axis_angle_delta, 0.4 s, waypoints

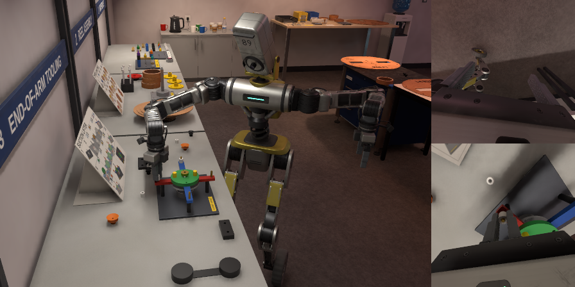R 517 -279 105, 0 0 -100, -100 6 0, 16. L 199 470 187, 0 0 -100, 99 15 0, 110. Base. Camera 1658 371 877, -85 -30 -43, -35 94 2

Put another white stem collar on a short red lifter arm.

right position: 0.0 0.0 -0.7; gripper: 0.0
left position: 0.0 0.0 0.0
base: 0.0 0.0 0.0
